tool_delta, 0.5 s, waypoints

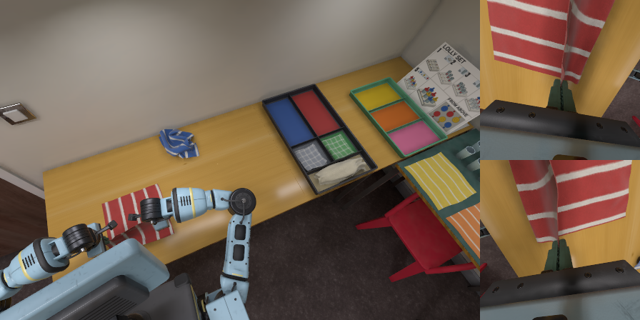R -277 1036 263, -6 99 12, -40 -14 91, 2. L -489 1036 169, -5 99 12, 40 13 -91, 2. Base. Camera 1943, 4 89 46, 100 -4 0

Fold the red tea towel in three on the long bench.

R500499499500500500498 L500501499500500500498 B498500500
